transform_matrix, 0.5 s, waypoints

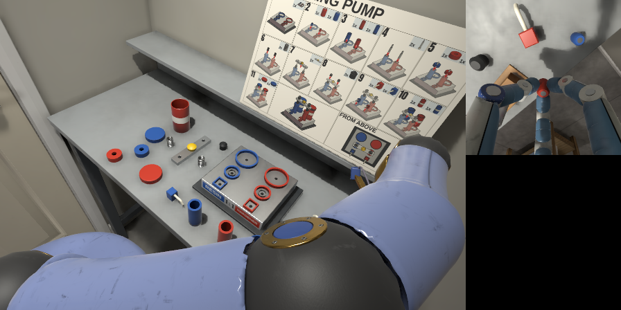R 483 -335 70, 0 0 -100, 13 -99 0, 11, tips 0 -14 146, 12 7 146, -12 7 146. Base. Camera 105 -231 589, 61 32 -73, 54 -84 8
matrix: 0.991 0.133 0.001 0.483 0.133 -0.991 -0.004 -0.335 0.001 0.004 -1.000 0.070; gripper: 0.011; thumb: 0.000 -0.014 0.146; index: 0.012 0.007 0.146; middle: -0.012 0.007 0.146
base: 0.000 0.000 0.000

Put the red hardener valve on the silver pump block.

matrix: 0.902 0.433 -0.002 0.505 0.433 -0.902 0.001 -0.303 -0.001 -0.001 -1.000 0.102; gripper: 0.000; thumb: 0.000 -0.006 0.142; index: 0.002 0.000 0.140; middle: -0.001 0.001 0.140
